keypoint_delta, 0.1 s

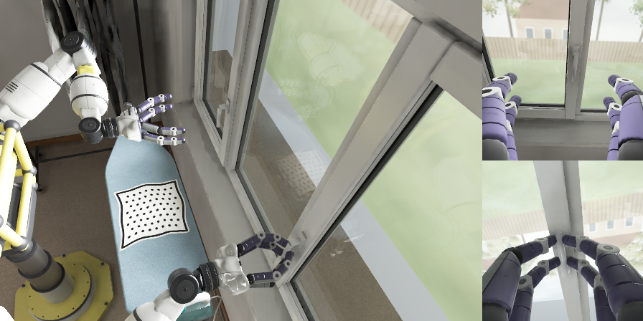R 271 945 426, 93 2 36, -35 -15 93, 9, tips 28 -24 236, 29 11 231, -29 20 235, -29 -16 233. L -173 944 1028, 93 0 37, 37 -2 -93, 202, tips 29 117 234, 29 -117 235, -29 -117 235, -29 117 234. Camera 2259, 10 75 65, 99 -14 0

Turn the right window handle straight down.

R501502504495493514501497496t501517493i500486494m500480491r500518492 L500501501500499501499499501t500500500i500501500m500500500r500500501
